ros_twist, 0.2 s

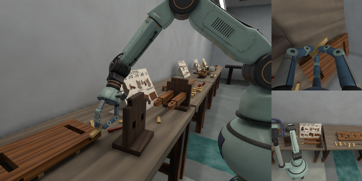R 475 301 121, -8 58 -81, 74 58 34, 19, tips 0 -19 146, 12 7 144, -17 10 146. Base. Camera 82 691 399, 51 -83 -25, -85 -53 4

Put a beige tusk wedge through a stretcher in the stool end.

twist: {linear: {x: 0.041, y: -0.142, z: 0.205}, angular: {x: 0.08, y: -0.19, z: 0.09}}
gripper: {position: 0.004}
thumb: {thumb_x: 0.000, thumb_y: 0.005, thumb_z: -0.002}
index: {index_x: -0.008, index_y: -0.003, index_z: -0.006}
middle: {middle_x: 0.007, middle_y: -0.003, middle_z: -0.004}
cmd_vel: {linear: {x: 0.000, y: 0.000}, angular: {z: 0.00}}
